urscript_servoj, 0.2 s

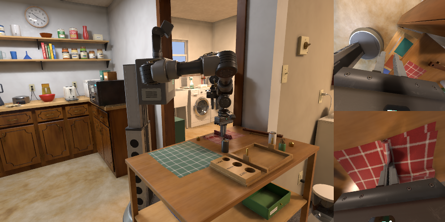R joints 97 9 -125 104 -56 -1 51, 463 -98 873, 0 0 -100, -74 -67 0, 3. L joints 106 22 -110 124 -71 5 74, 425 150 992, 0 0 -100, 89 -45 0, 22. Torso joints 775. Base. Camera 346 -1222 1273, -20 96 -21, 98 19 -4
servoj([1.6944, 0.1526, -2.1748, 1.8209, -0.9725, -0.0138, 0.8877]) # right
rq_move(249) # right
servoj([1.8560, 0.3755, -1.9155, 2.1641, -1.2320, 0.0879, 1.2905]) # left
rq_move(204) # left
set_torso([0.775])
set_base([0.000, 0.000, 0.0000])

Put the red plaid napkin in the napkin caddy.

servoj([1.7539, 0.1658, -2.1395, 1.8678, -1.0059, 0.0284, 0.9190]) # right
rq_move(244) # right
servoj([1.8571, 0.3759, -1.9147, 2.1678, -1.2322, 0.0875, 1.2936]) # left
set_base([0.000, 0.000, 0.0001])
